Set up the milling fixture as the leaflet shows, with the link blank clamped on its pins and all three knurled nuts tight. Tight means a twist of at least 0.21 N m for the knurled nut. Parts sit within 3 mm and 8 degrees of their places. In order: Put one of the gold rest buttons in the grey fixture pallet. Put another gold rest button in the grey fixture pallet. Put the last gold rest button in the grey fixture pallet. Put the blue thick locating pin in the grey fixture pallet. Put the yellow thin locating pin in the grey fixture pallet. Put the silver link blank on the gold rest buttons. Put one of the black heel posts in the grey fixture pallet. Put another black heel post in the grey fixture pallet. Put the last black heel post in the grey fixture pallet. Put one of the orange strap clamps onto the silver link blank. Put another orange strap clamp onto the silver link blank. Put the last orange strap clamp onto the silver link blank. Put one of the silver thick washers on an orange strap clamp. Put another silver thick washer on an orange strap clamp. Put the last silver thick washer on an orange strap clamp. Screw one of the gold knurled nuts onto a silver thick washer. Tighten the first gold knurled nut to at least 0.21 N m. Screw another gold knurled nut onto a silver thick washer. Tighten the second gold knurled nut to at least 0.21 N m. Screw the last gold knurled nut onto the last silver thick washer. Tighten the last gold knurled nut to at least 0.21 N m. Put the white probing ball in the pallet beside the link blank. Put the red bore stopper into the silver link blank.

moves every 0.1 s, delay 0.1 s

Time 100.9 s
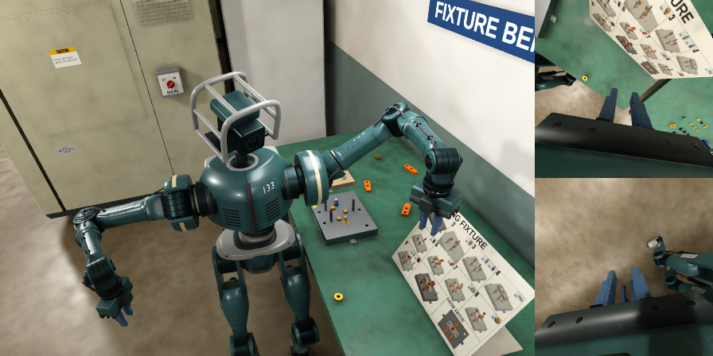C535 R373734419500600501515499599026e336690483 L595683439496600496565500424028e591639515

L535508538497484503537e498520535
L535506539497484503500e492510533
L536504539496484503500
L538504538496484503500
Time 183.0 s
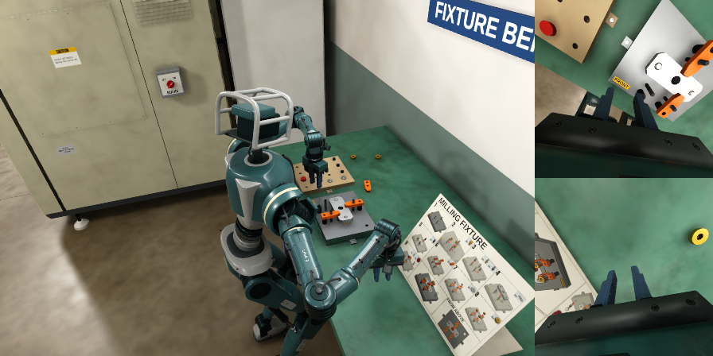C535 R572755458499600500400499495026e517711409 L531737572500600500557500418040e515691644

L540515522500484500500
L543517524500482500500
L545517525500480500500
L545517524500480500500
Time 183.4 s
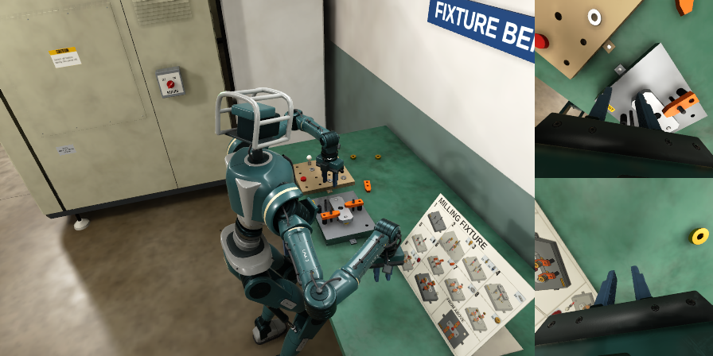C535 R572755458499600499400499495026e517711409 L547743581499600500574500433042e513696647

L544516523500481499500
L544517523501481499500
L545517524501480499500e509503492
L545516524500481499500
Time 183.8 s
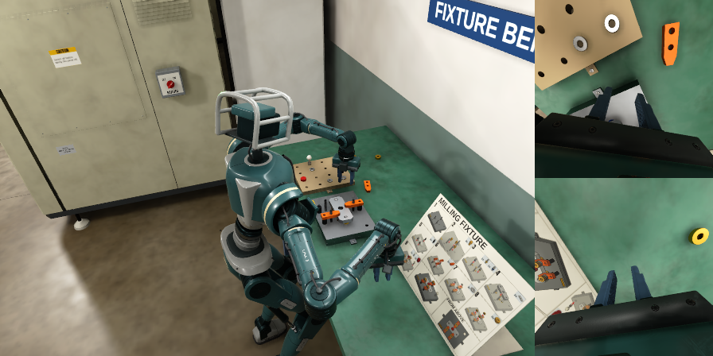C535 R572755458499600499400499495026e517711409 L566751591499600500590501457042e514700646

L545514524500481499500
L543515521500482499500
L540516518500483499500
L531515514500488500500
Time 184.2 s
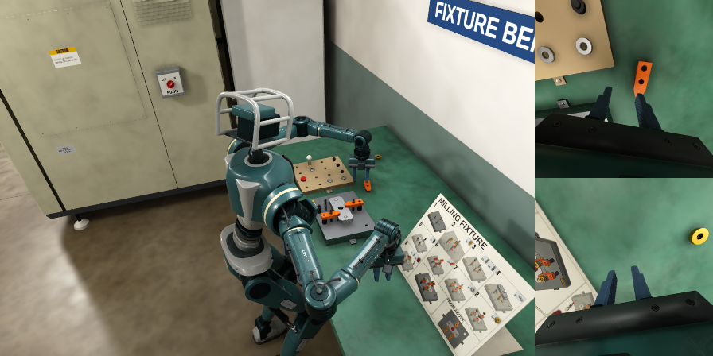C535 R572755458499600499400499495026e517711409 L584757600499600500598501482042e519702640

L521512509500494499500
L510507504
hold
hold
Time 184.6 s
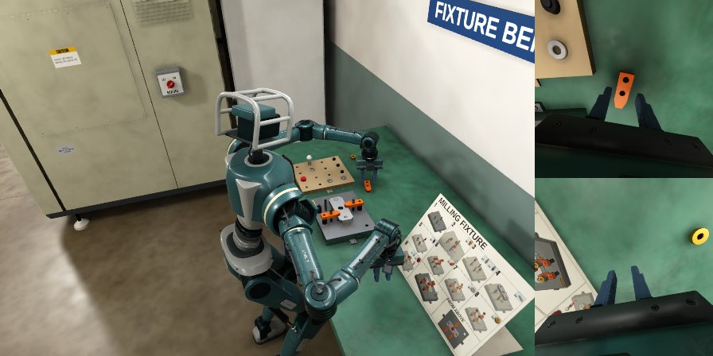C535 R572755458499600499400499495026e517711409 L591761603500600500600500490042e523705635

hold
hold
L501500500
hold
L501499499
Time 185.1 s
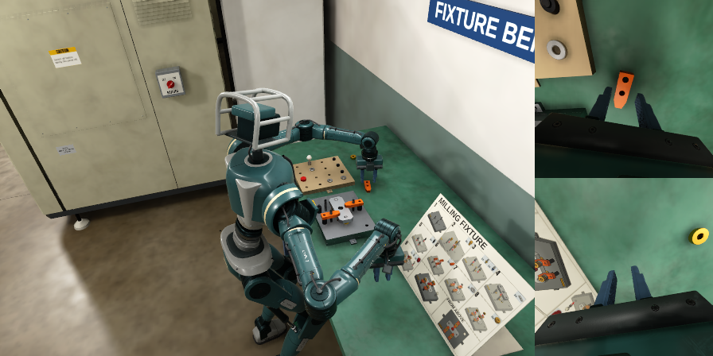C535 R572755458499600499400499495026e517711409 L591761603500600500600500490042e523705635

hold
hold
hold
L498508501
L497515502
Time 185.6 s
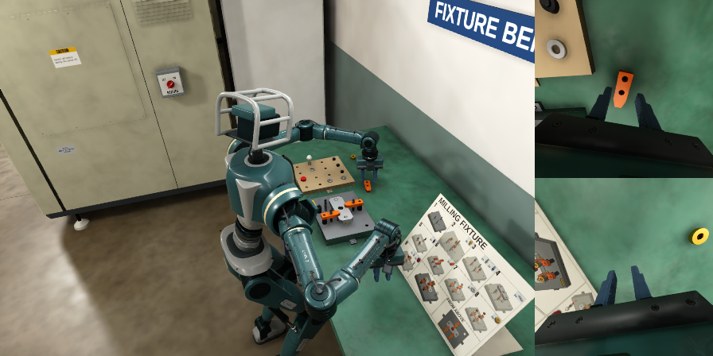C535 R572755458499600499400499495026e517711409 L592761603500600500600500490042e523704635

L497515503
L499510502
L499509501
L499508500
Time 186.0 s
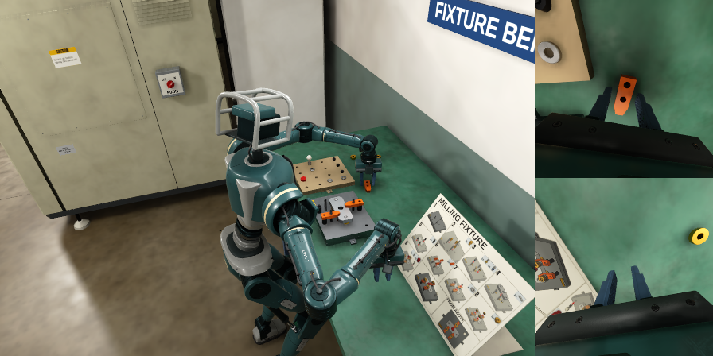C535 R572755458499600499400499495026e517711409 L591766604500600500600500490042e522707635

L499505500
L500502500
hold
L500500500500500500460
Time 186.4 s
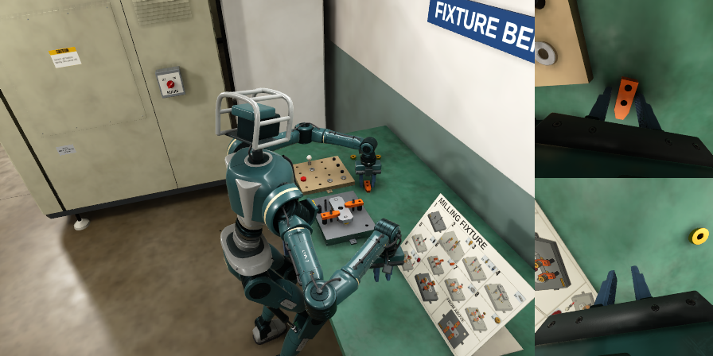C535 R572755458499600499400499495026e517711409 L590768604500600500600500490042e522708636

L500500500500500500460e502496499
L500500500500500500460
hold
hold
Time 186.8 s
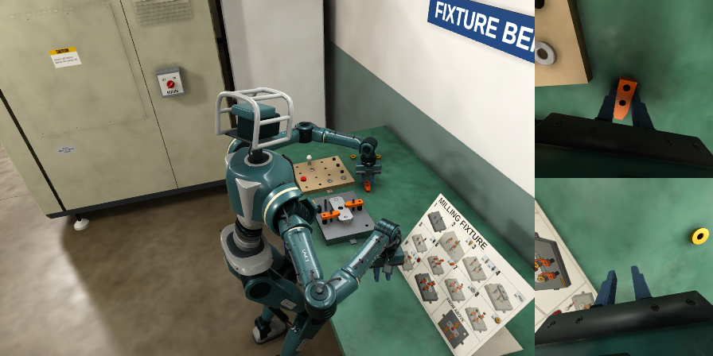C535 R572755458499600499400499495026e517711409 L590768604500600500600500490026e522707635

hold
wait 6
L499490499500507500500
L499479498500517500500
L498471497500529500500
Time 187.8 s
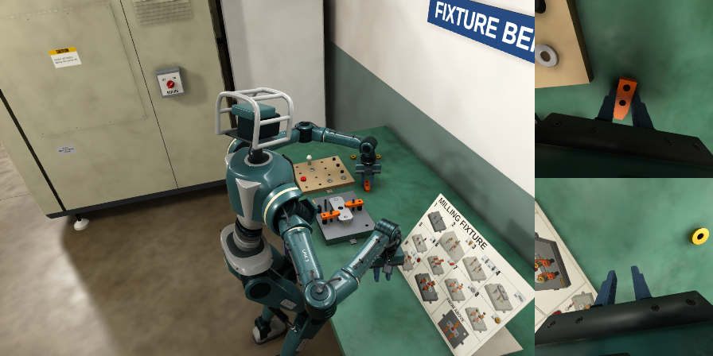C535 R572755458499600499400499495026e517711409 L590766603500600500599500484026e522707636

L496470495500539500500
L493471493500544500500
L491473492500545501500e497484504
L488475490500544501500
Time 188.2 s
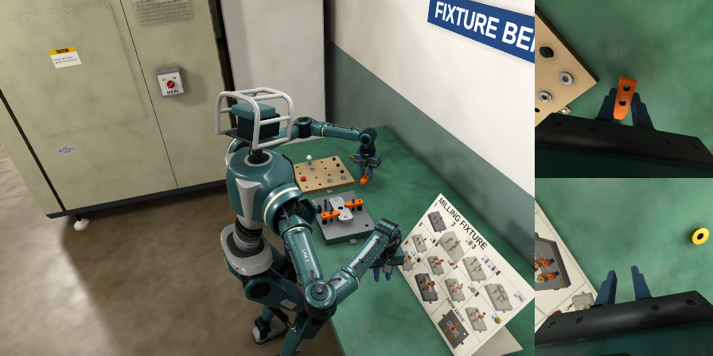C535 R572755458499600499400499495026e517711409 L588754601500600500575500434026e522702637

L485477488500544501500
L482480486500545500500
L481483484500545500500
L480487483500545501500e497493503
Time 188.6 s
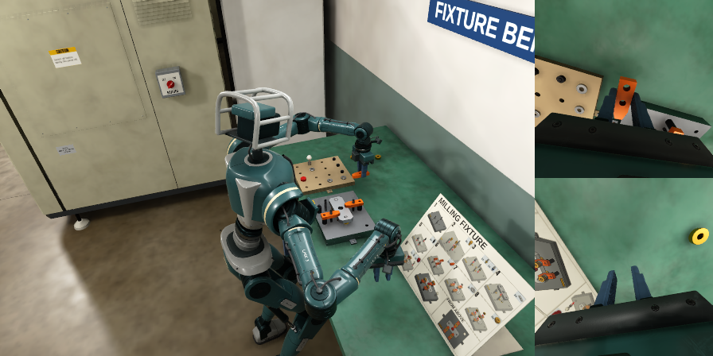C535 R572755458499600499400499495026e517711409 L581745596500600500520500402026e520697639

L480489482500544501500e498493502
L479491482500545501500e498496502
L479493481499544501500e498498502
L479496480499545501500e499499501
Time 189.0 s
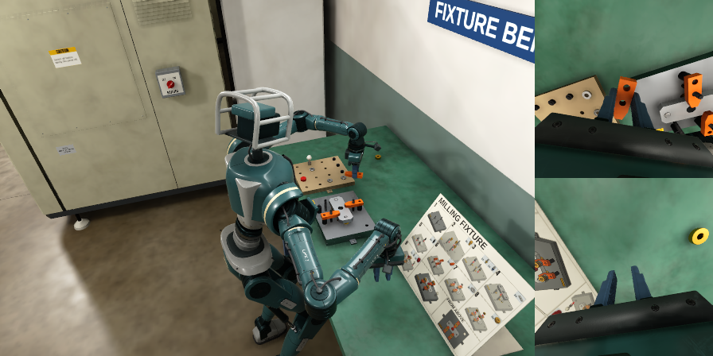C535 R572755458499600499400499495026e517711409 L573741589499600501456500410026e519695640

L479498480500544500500
L478499479500545500500
L478499480500544500500
L478499480500545501500
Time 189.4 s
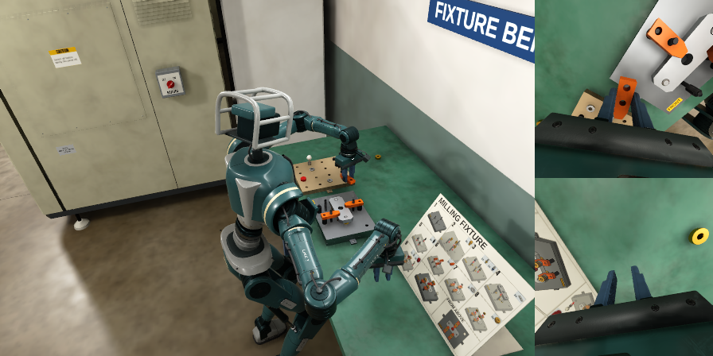C535 R572755458499600499400499495026e517711409 L564740580500600501411500454026e519695640

L478500481500545501500e502500498
L478500481500545501500e504499495
L478499481500545500500e504500495
L477500481500544500500e505503494
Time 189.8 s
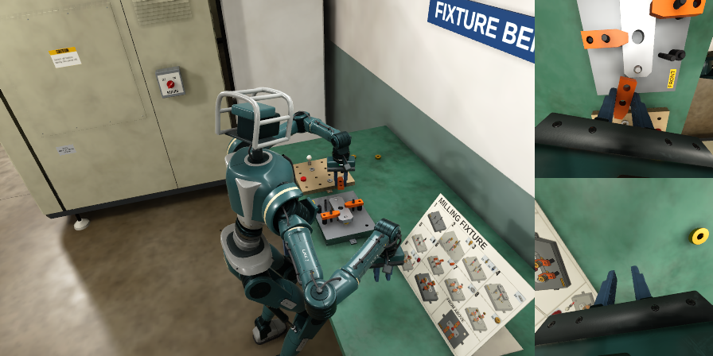C535 R572755458499600499400499495026e517711409 L554740572500600501402499518026e520695639

L477500481500544501500e505501494
L477500481500544501500
L477500480500544500500
L477499480499544500500
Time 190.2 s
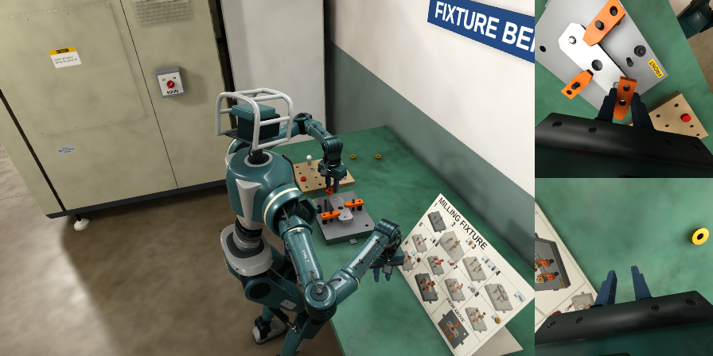C535 R572755458499600499400499495026e517712409 L544741565500600501432499573026e523696636

L478501481499542501500
L480503483500531501500
L484505487500518500500
L491504493
